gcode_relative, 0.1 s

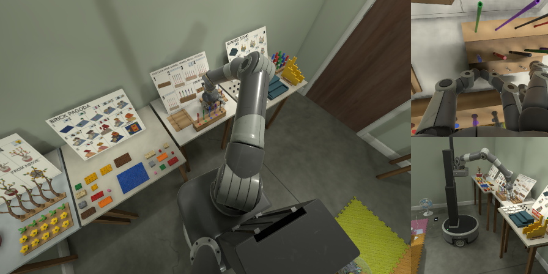R 697 -230 817, 14 -7 -99, 3 -100 7, 0, tips 0 -11 176, 30 111 168, 0 10 178, -30 106 171. Base. Head -25 60. Camera 1 128 1707, 45 -21 -87, -42 -91 0

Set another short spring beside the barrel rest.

G91 G1 X0.1 Y-0.1 Z4.7
M100 (index) 0.0 -1.2 0.4
